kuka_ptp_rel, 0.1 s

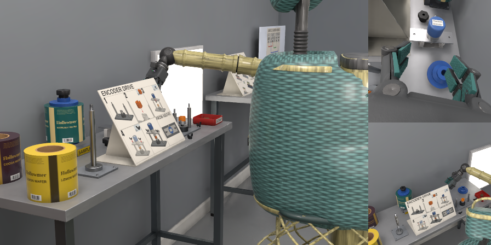R joints 115 79 72 89 131 71 -57, 742 -546 173, 31 62 -72, 89 -45 -1, 80. Torso joints 574. Camera 16 1579 519, 24 -95 -21, -97 -25 0

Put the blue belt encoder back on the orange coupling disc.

PTP_REL {A1 -0.86, A2 0.11, A3 -0.58, A4 2.52, A5 -0.02, A6 -5.80, A7 2.71}
